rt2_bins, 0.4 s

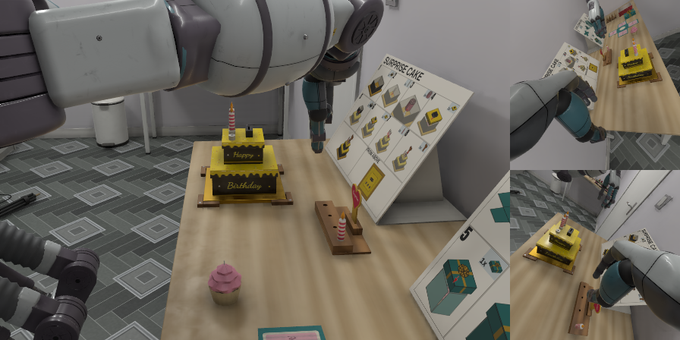R 709 -278 970, 2 1 -100, 25 97 2, 16, tips 21 32 153, 23 84 155, 8 54 93. L 717 240 1004, 0 0 -100, -37 93 0, 68, tips 22 -14 153, 30 -102 155, 6 -102 154. Base. Camera 487 -1012 1239, 14 91 -40, 99 -15 0

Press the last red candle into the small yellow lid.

0 145 87 113 126 130 158 221 128 128 128 128 128 128 128 128 128 128 128 128 128 128 128 108 128 128 128 128 128 128 128 128 128 128 128 128
